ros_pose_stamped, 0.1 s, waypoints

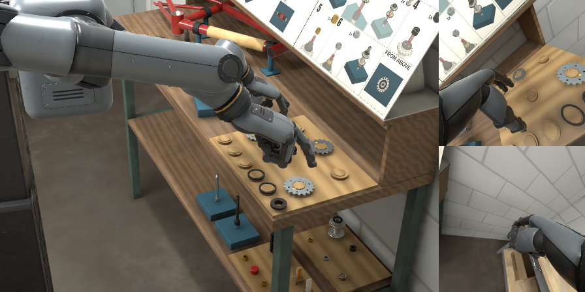R 378 -388 363, 9 -3 -100, 94 -34 9, 0, tips 35 77 95, 30 110 121, 6 40 65, -13 38 60. L 521 146 110, -1 0 -100, -99 -15 1, 81, tips 16 2 124, 28 -96 125, 6 -95 124, -13 -40 67. Base. Camera 53 -1368 1094, 19 81 -56, 97 -22 0
right_pose: {position: {x: 0.3778, y: -0.3882, z: 0.3633}, orientation: {x: 0.817, y: 0.574, z: 0.027, w: 0.036}}
right_gripper: {position: 0.0000}
right_thumb: {thumb_x: 0.0347, thumb_y: 0.0767, thumb_z: 0.0945}
right_index: {index_x: 0.0295, index_y: 0.1101, index_z: 0.1206}
right_middle: {middle_x: 0.0056, middle_y: 0.0399, middle_z: 0.0646}
right_ring: {ring_x: -0.0130, ring_y: 0.0376, ring_z: 0.0596}
left_pose: {position: {x: 0.5207, y: 0.1459, z: 0.1095}, orientation: {x: 0.758, y: -0.652, z: -0.003, w: 0.004}}
left_gripper: {position: 0.0811}
left_thumb: {thumb_x: 0.0162, thumb_y: 0.0020, thumb_z: 0.1237}
left_index: {index_x: 0.0281, index_y: -0.0959, index_z: 0.1251}
left_middle: {middle_x: 0.0056, middle_y: -0.0953, middle_z: 0.1245}
left_ring: {ring_x: -0.0131, ring_y: -0.0404, ring_z: 0.0668}
base: {forward: 0.0000, left: 0.0000, turn_left: 0.000}

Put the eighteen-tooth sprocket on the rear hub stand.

right_pose: {position: {x: 0.3779, y: -0.3881, z: 0.3633}, orientation: {x: 0.817, y: 0.574, z: 0.027, w: 0.036}}
right_thumb: {thumb_x: 0.0348, thumb_y: 0.0767, thumb_z: 0.0945}
right_index: {index_x: 0.0294, index_y: 0.1095, index_z: 0.1203}
right_middle: {middle_x: 0.0056, middle_y: 0.0399, middle_z: 0.0645}
right_ring: {ring_x: -0.0128, ring_y: 0.0376, ring_z: 0.0595}
left_pose: {position: {x: 0.5308, y: 0.0816, z: 0.0890}, orientation: {x: 0.783, y: -0.622, z: -0.004, w: 0.005}}
left_gripper: {position: 0.0854}
left_thumb: {thumb_x: 0.0164, thumb_y: 0.0045, thumb_z: 0.1236}
left_index: {index_x: 0.0281, index_y: -0.0983, index_z: 0.1251}
left_middle: {middle_x: 0.0056, middle_y: -0.0976, middle_z: 0.1244}
left_ring: {ring_x: -0.0131, ring_y: -0.0404, ring_z: 0.0669}
